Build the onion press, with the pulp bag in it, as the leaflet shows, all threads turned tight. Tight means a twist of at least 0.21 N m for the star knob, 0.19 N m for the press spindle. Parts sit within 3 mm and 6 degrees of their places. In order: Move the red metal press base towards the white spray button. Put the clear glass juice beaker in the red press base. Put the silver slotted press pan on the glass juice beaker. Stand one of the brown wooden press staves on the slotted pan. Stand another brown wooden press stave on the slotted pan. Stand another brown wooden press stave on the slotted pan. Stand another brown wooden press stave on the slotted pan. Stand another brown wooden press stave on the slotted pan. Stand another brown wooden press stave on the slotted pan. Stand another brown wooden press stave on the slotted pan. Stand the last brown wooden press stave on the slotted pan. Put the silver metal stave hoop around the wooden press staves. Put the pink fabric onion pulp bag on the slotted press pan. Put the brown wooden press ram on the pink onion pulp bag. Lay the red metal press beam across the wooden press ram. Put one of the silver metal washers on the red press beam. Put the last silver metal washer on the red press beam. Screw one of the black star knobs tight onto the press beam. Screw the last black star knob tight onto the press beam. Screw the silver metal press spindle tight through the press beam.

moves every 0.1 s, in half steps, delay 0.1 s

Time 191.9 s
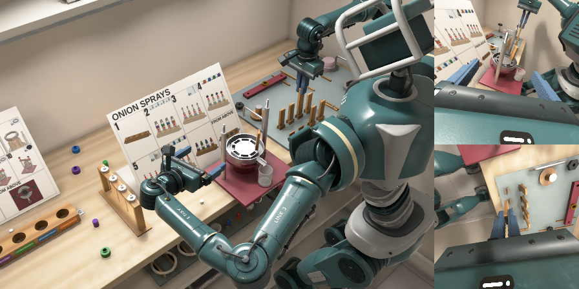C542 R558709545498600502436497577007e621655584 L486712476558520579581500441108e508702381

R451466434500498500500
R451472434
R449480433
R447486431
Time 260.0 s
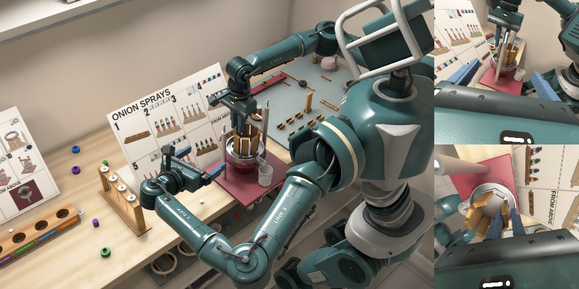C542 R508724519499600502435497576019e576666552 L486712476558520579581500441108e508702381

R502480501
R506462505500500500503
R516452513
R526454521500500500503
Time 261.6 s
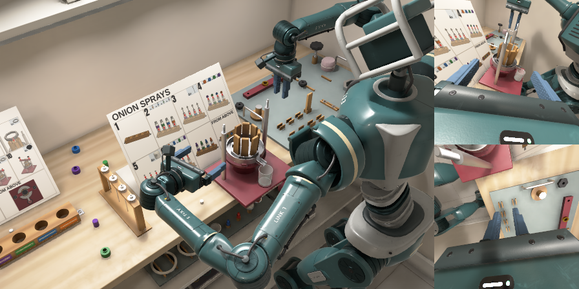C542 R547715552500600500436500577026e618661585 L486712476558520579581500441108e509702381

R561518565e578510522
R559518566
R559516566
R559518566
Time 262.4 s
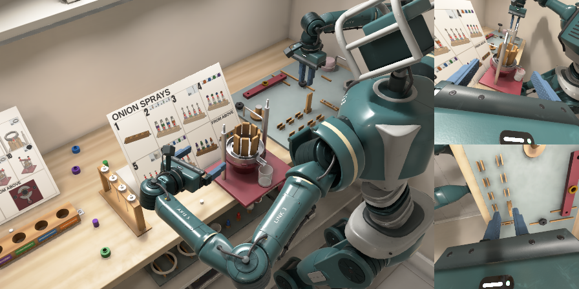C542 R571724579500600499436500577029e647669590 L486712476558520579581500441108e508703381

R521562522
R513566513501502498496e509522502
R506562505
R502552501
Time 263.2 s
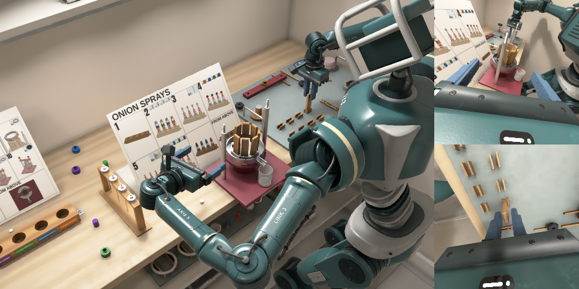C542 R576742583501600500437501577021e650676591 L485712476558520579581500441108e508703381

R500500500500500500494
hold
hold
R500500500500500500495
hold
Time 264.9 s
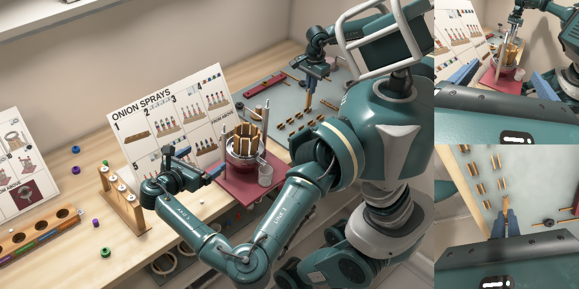C542 R576735583500600500436500577007e650673590 L486712476558520579581500441108e508703381

R491426492503484503500e497464495
R480432484503482503500
R469440472502482501500
R456456462500484500500
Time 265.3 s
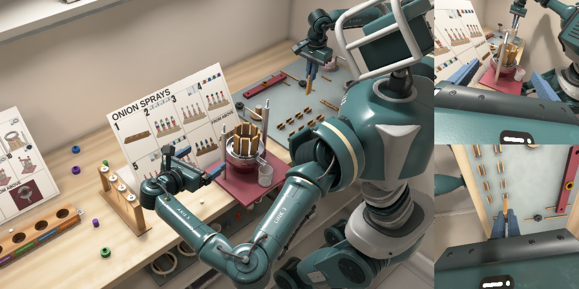C542 R573718581498600502428497569007e647665589 L486712476558520579581500441108e508703381

R445466453500486500500
R438472447500486500500
R435474444500484500500
R434474441500484500500
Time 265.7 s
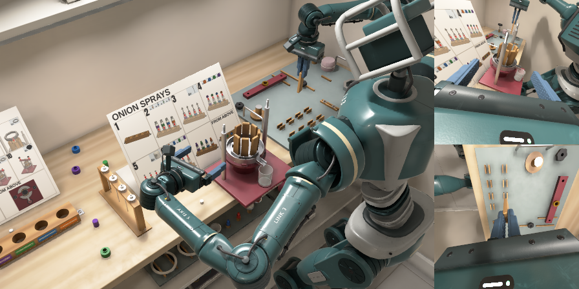C542 R561711570498600502420497560007e633661588 L486712476558520579581500441108e508703381

R436476443500484500500e424474479
R436476443500486500500
R436478443500486500500
R436480443500482500500
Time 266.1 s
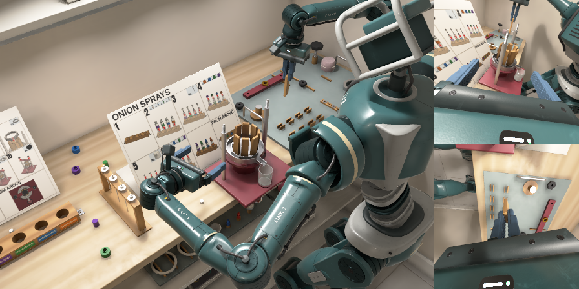C542 R547705558499600502414498551007e617656583 L486712476558520579581500441108e509702381

R436480443502480501500
R436480440502476501500
R437484438500474500500
R438488437500472500500
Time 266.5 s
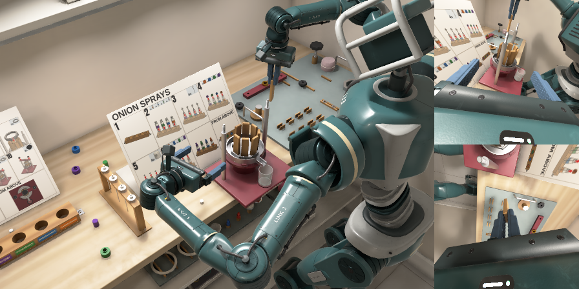C542 R534701545499600503407498537007e601654574 L486712476558520579581500441108e509702381

R439490435500474500500
R439492435500480500500
R439496435502484501500
R441498434502486501500
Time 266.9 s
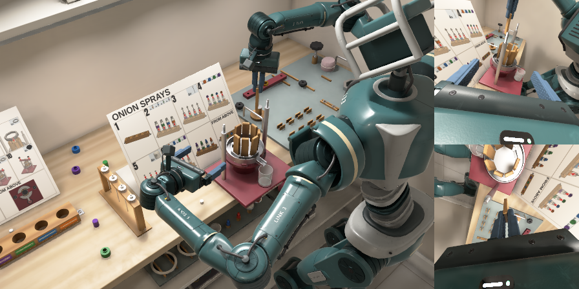C542 R521699532499600502402499521007e587654562 L486712476558520579581500441108e509702381

R441500434500486500500
R442506438500486500500
R449516446499488502500
R463532460500492503500
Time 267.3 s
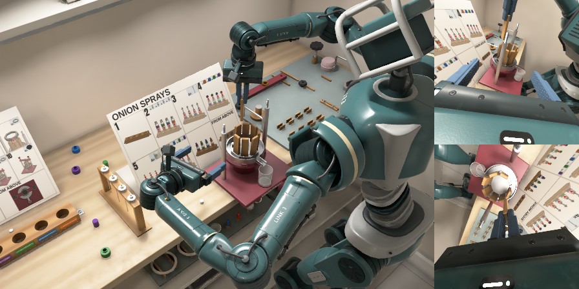C542 R509700518499600502401499510007e576656547 L485712476558520579581500441108e508702381

R476548473502496501500
R489560486
R495582493498498499504
R499580502
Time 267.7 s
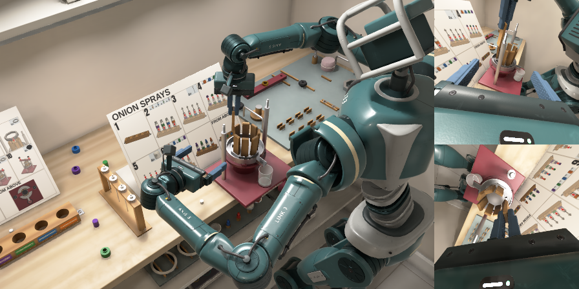C542 R505709512498600504400498507007e573662544 L486712476558520579581500441108e509702381

R503550503
R506526499
hold
hold
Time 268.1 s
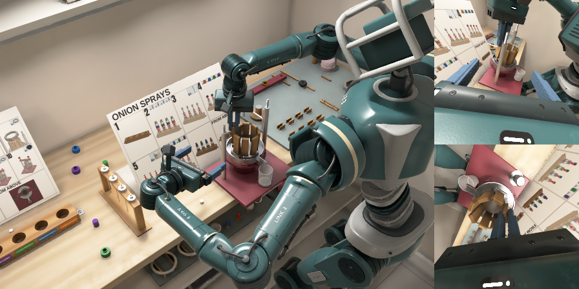C542 R505719513498600502400498507007e573665546 L486712476558520579581500441108e509702381

hold
R500500500498500499500
R500500500496500499500
R501500498492500501500
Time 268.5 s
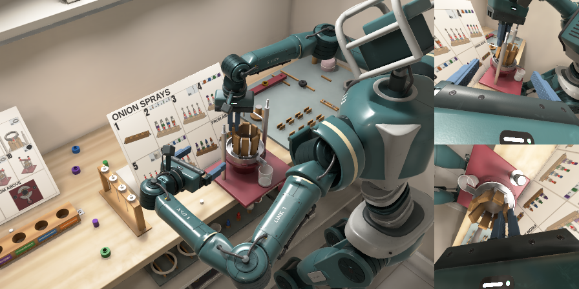C542 R505719513498600501400498507007e573665546 L485712476558520579581500441108e509702381

R501500498489500501500
R501500498487500500500
R503502497487500500500
R501500498486500501500
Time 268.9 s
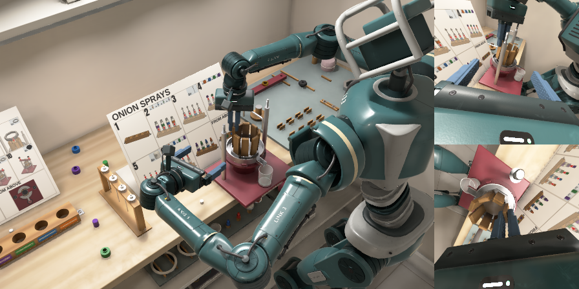C542 R505719513498600493400498507007e574667550 L485712476558520579581500441108e509702381

R501500498486500501500
R501500498490500500500
R500500500494500501500
hold
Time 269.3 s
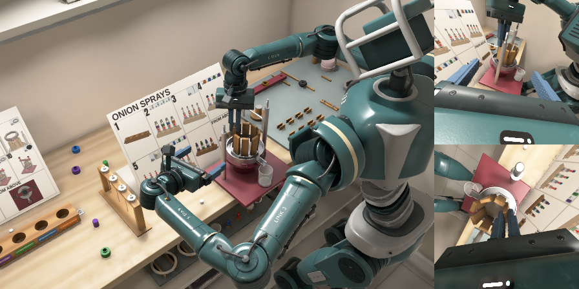C542 R505719512498599485400499507007e575669552 L485712476558520579581500441108e509702381

hold
hold
R498502499
R500504497
R500506497
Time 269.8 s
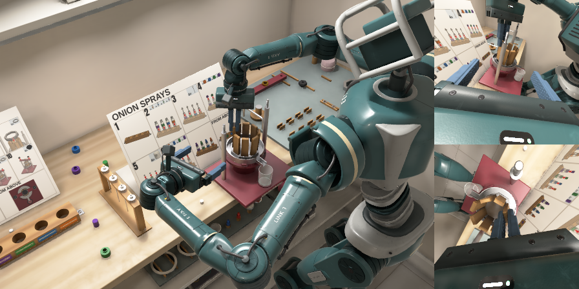C542 R505719512497599485400498507007e575669552 L485712476558520579581500441108e509702381

R500506500
R499506502
R499506502
R498506499
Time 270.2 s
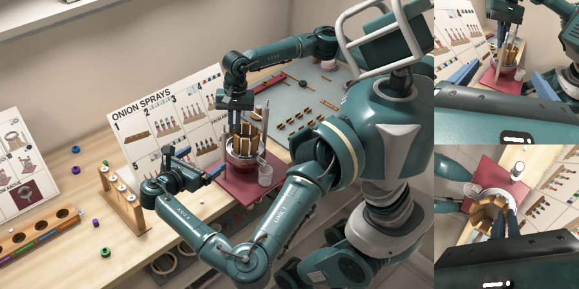C542 R505720512497599485400498507007e575670552 L485712476558520579581500441108e509702381

R500506500
R500506500
R500506500
R500504500
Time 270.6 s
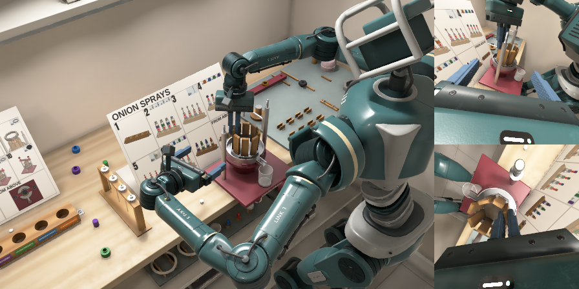C542 R505722512497599485400498507007e575670552 L485712476558520579581500441108e509702381

R500504500
hold
hold
hold
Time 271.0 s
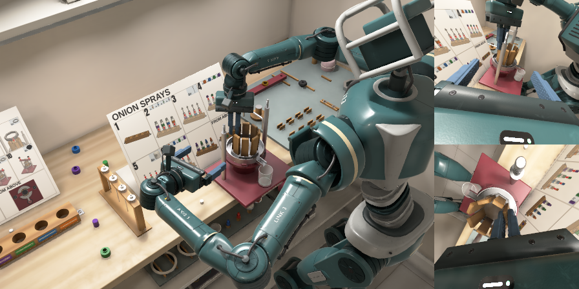C542 R505722512497599485400498507007e575671552 L486712476558520579581500441108e509702381

R498502499
R498504499
R498506499
R498506499
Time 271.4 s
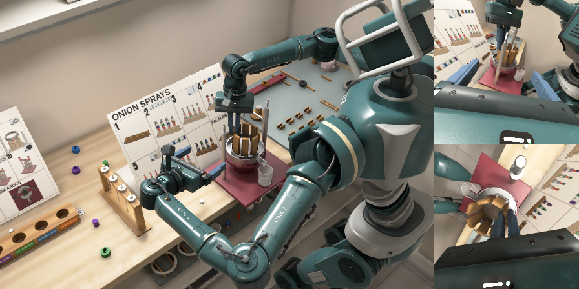C542 R505723512497599485400498507007e575671552 L486712476558520579581500441108e509702381

R498506499
R500506500
R500506500
hold
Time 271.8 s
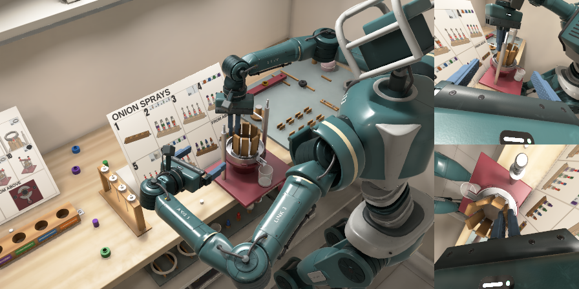C542 R505724512497599485400498507007e575672552 L485712476558520579581500441108e509702381

R498502499
hold
hold
R500500500499500502515
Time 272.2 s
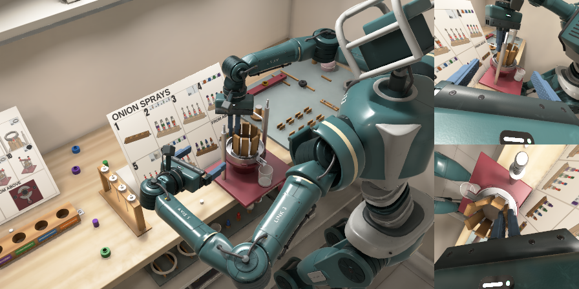C542 R505724512497599485400498507007e575672552 L486712476558520579581500441108e509702381

R500500500499500502509
hold
hold
hold
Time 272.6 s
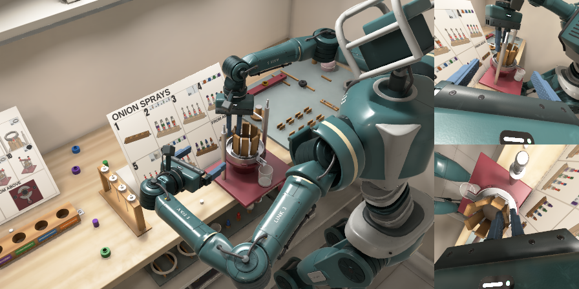C542 R505724512497599484400498507016e575672553 L485712476558520579581500441108e509702381

hold
hold
R500498500
R500488500
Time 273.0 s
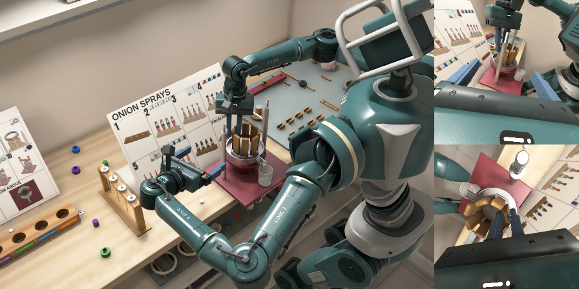C542 R505724512497599484400498507016e575672553 L485712476558520579581500441108e509702381

R500474500
R503466503503500500500
R506462508506502499505
R513460516510510498500
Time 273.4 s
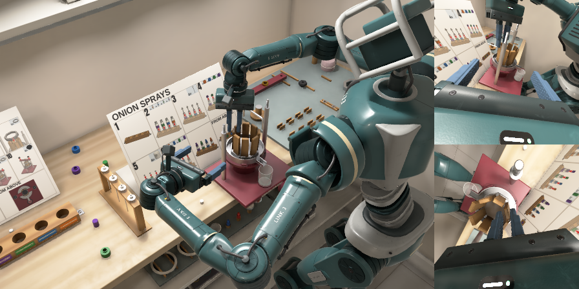C542 R506718513497599486400498508021e576668552 L485712476558520579581500441108e509702381

R517462524515516497504
R522466530514522496500e515460507
R523472535509528495503
R525476539507530495500
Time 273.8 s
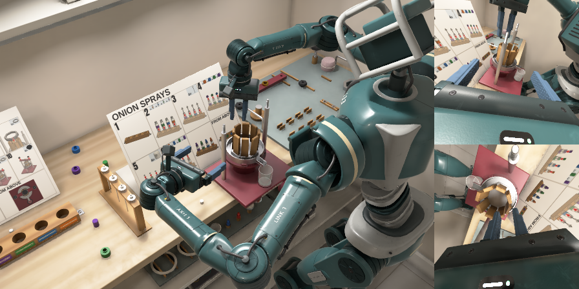C542 R510710519498600496403499523028e579660554 L485712476558520579581500441108e509702381

R525482536507526495500
R522486530505520497500
R517490524504514498500
R510494513501508498500
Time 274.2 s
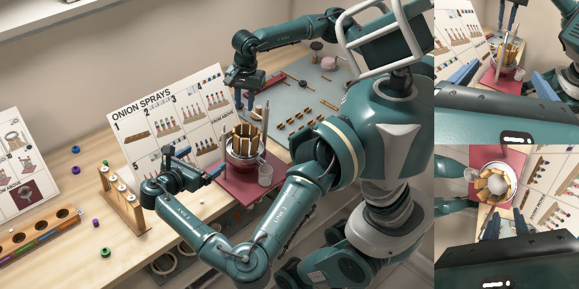C542 R514707526500600500408500538028e583657558 L485712476558520579581500441108e509702381

R503498505501504498505
hold
hold
R500500500500500500497
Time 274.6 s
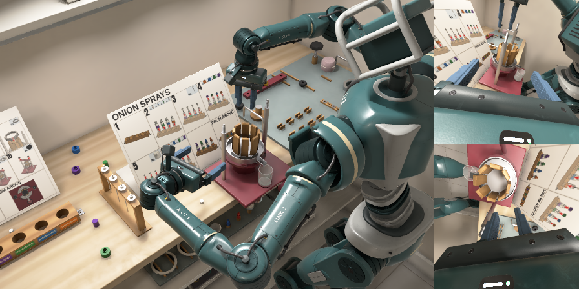C542 R515707526501600500408501540033e583657558 L485712476558520579581500441108e509702381

hold
hold
hold
R502500501 L502500501 B500501500
R505500504 L505500504 B500502500
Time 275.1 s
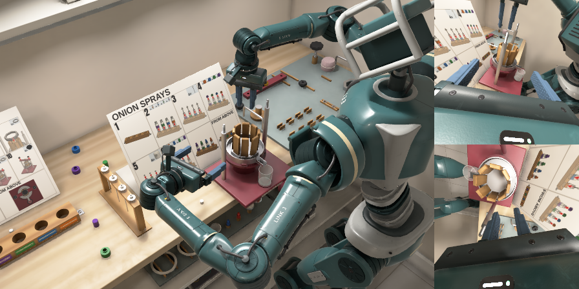C542 R515707526501600500408501540030e583657558 L486712476558520579581500441108e508702381

R508500506 L508500506 B500505500
R511500509 L511500509 B500507500
R514500511 L514500511 B500510500
R517500514 L517500514 B500512500
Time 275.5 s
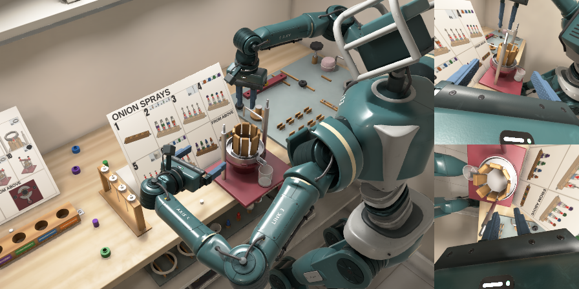C542 R515707526501600500408500540030e583657559 L486712476558520579581500441108e507702379

R520500516 L520500516 B500513500
R520500519 L522502518 B500514500
R523500519 L523500519 B500515500
R525500520 L525500520e502506501 B500516500
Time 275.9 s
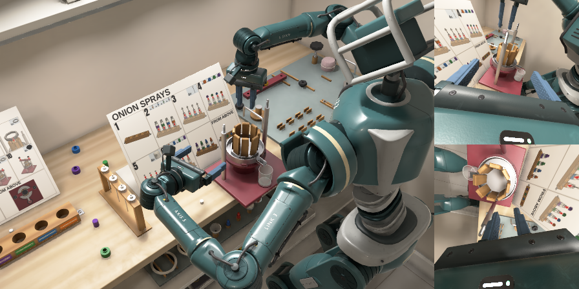C542 R515707527500600500408500540030e582657559 L486712476558520579581500441108e503702376

R523500519 L525500517 B500516500
R523500519 L523498519 B500516500
R523500519 L522500518 B500515500
R520500516 L520500516 B500513500
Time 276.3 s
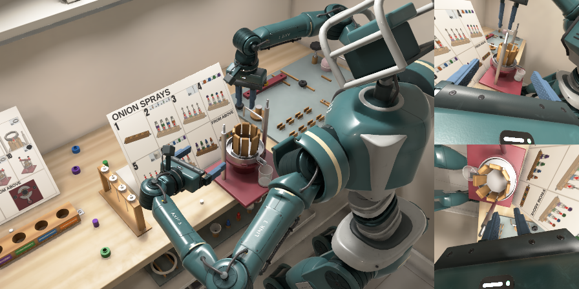C542 R514707526500600500408500540030e582656560 L485712476558520579581500441108e498702372

R517500514 L517500514 B500511500
R516500513 L516500513 B500509500
R512500510 L511500509 B500507500
R508500506 L508500506 B500505500
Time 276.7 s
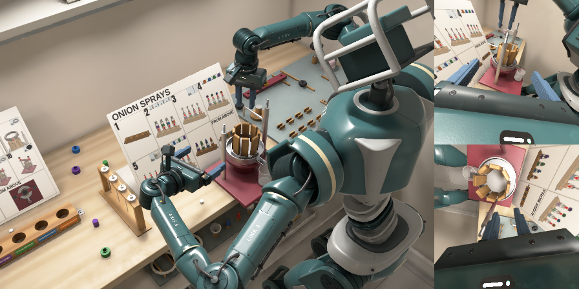C542 R514707526501600500408500540030e582656560 L485712476558520579581500441108e494702369

hold
hold
hold
R514500514500504500504
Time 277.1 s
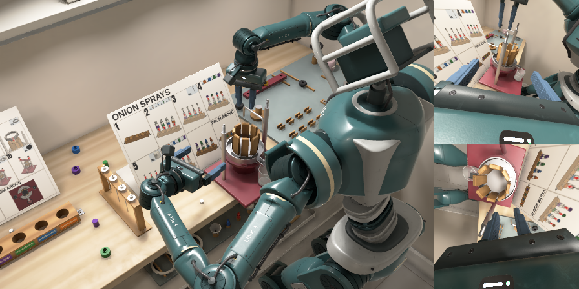C542 R514707526501600500408501540030e582656560 L485712476558520579581500441108e493701369

R530500530500508500500
R543500543500512500500
R549500548500514500503
R555500555500516500500
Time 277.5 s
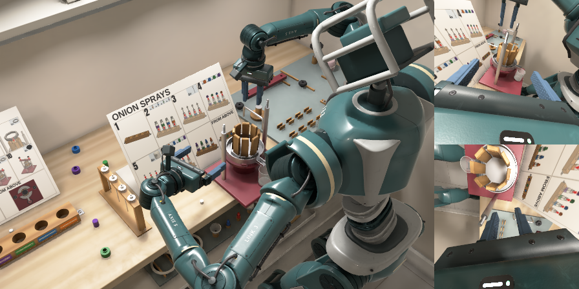C542 R522707534500600500412500547037e591657566 L485712476558520579581500441108e493701369

R561500558500516500503
R564502560500518500500
R567502560500518500507
R567506560498516499500
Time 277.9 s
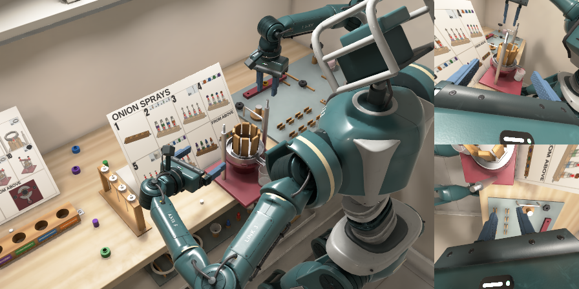C542 R536707547500600500418500558047e607658573 L485712476558520579581500441108e493702369

R569512558500512497507e579508518
R570516557501512498500
R570516554500510500506
R570518554500510500500
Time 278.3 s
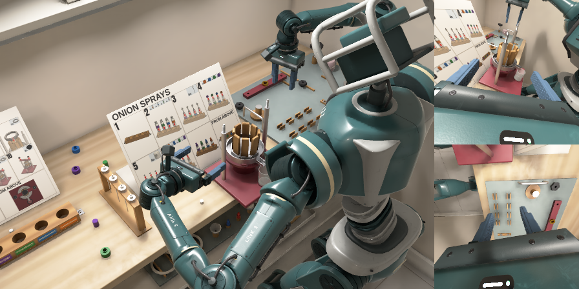C542 R550710559500600500424500565060e624661576 L485712476558520579581500441108e493702369

R570520554501510498507
R569518551501512498500
R569518551498512499506
R568520553498510499500e573516490
